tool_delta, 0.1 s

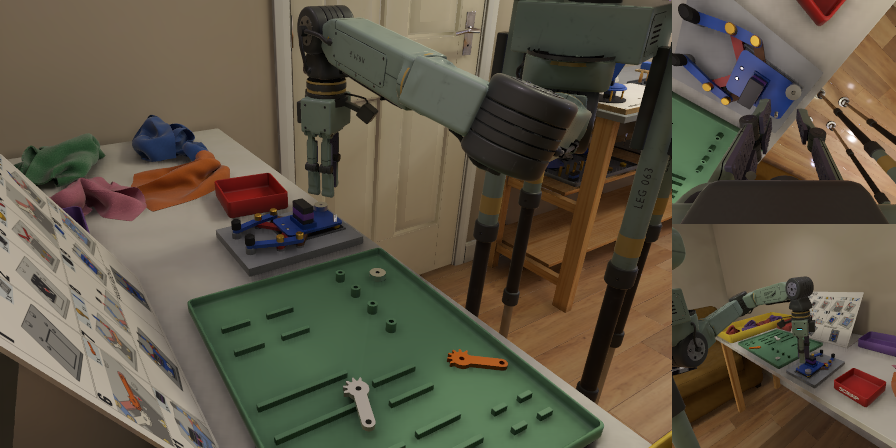R -13 338 831, 0 100 0, 42 0 91, 33. Camera 436, 0 45 89, 100 -1 0

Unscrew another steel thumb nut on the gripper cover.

R515513515500501535500
